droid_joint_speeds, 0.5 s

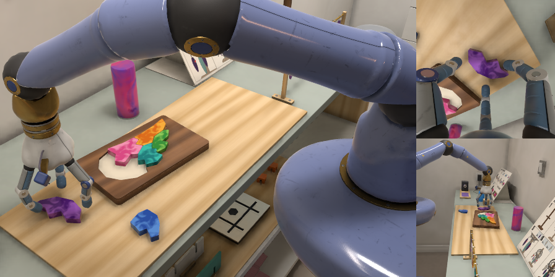R joints -50 62 -36 70 37 59 -7, 560 301 49, 0 0 -100, 95 30 0, 73, tips 0 -56 147, 39 22 147, -28 17 147. Torso joints 530. Base. Camera -28 638 640, 47 -65 -60, -81 -59 0

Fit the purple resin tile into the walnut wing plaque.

[0.02, 0.05, 0.03, -0.01, 0.01, -0.05, -0.01, 0.48, 0.000, 0.000, 0.000, 0.000, 0.000, 0.000, 0.000, 0.000, 0.000, 0.000, 0.000, 0.000, 0.000]
